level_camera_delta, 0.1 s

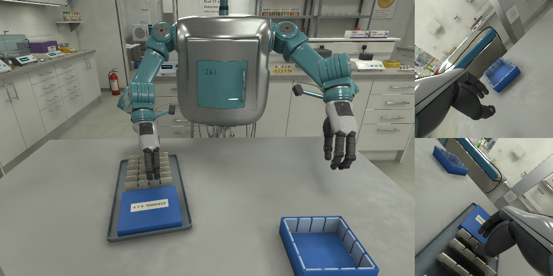R -147 373 582, 2 100 -9, 22 -9 -97, 23, tips 15 26 125, 21 63 126, 4 64 126. L 296 300 519, 0 100 -5, 2 5 100, 29, tips 15 -24 125, 21 -68 126, 4 -69 125. Base. Camera 438, 0 42 91, 100 0 0

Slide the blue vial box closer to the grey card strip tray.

R500500500500500500493t500504500i500498500m500499500 L470529459497498500498t500499500i500502500m500501500 B500500500
